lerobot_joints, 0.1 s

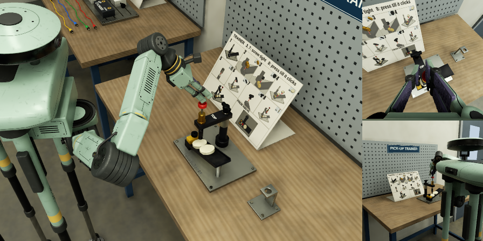R joints 68 115 -45 123 -81 94 67, 643 30 284, 65 0 -76, -1 -100 0, 13. Torso joints 603. Base. Camera 469 -876 1037, 8 72 -69, 99 -10 1
{"j1.pos": 67.6, "j2.pos": 114.7, "j3.pos": -44.7, "j4.pos": 123.1, "j5.pos": -81.0, "j6.pos": 94.1, "j7.pos": 66.6, "grip.pos": 11, "t1.pos": 602.6, "forward.pos": 0.0, "left.pos": 0.0, "turn_left.pos": 0.0}

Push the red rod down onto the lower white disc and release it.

{"j1.pos": 68.0, "j2.pos": 113.6, "j3.pos": -46.0, "j4.pos": 125.3, "j5.pos": -82.0, "j6.pos": 93.0, "j7.pos": 67.7, "grip.pos": 11, "t1.pos": 602.5, "forward.pos": 0.0, "left.pos": 0.1, "turn_left.pos": 0.0}
